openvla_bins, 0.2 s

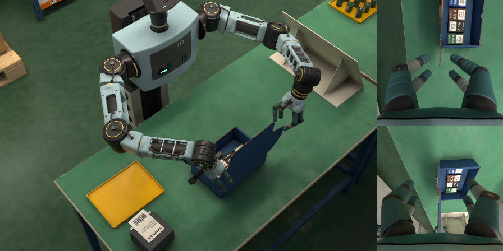R 93 171 1693, 21 39 90, -66 -62 42, 97, tips 18 -57 131, 19 56 132, -19 56 131, -19 -56 131. L 356 -14 1828, -26 71 66, -66 -63 42, 36, tips 19 26 131, 19 -26 131, -19 -26 131, -19 26 131. Base. Camera 2500, -1 -61 -80

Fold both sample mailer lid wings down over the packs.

130 131 135 128 128 128 178 128 137 128 128 120 128 128 119 128 128 137 128 127 133 134 128 128 128 61 128 123 127 128 137 126 128 136 126 128 121 126 128 128 128
